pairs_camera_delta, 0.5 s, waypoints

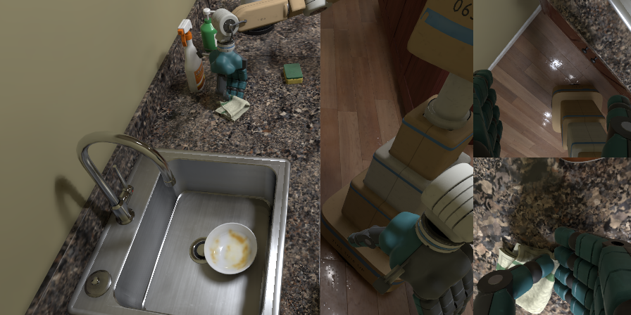R -33 -239 1182, 2 74 67, 40 -62 68, 0, tips 0 -11 176, 43 14 182, 14 14 182, -14 14 182, -43 14 182. L 302 223 583, 8 64 77, -58 -60 56, 156, tips 0 97 180, 43 -93 183, 14 -93 183, -14 -93 183, -43 -93 183. Camera 1650, -8 -64 -77

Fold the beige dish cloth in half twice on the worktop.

R: position x=-4 y=-9 z=-23 rotation rx=+2.5 ry=-2.6 rz=+1.1 thumb thumb_x=+0 thumb_y=+10 thumb_z=-4 index index_x=+0 index_y=-6 index_z=-2 middle middle_x=+0 middle_y=-6 middle_z=-2 ring ring_x=+0 ring_y=-6 ring_z=-2 little little_x=+0 little_y=-6 little_z=-2 | L: position x=+0 y=+0 z=+0
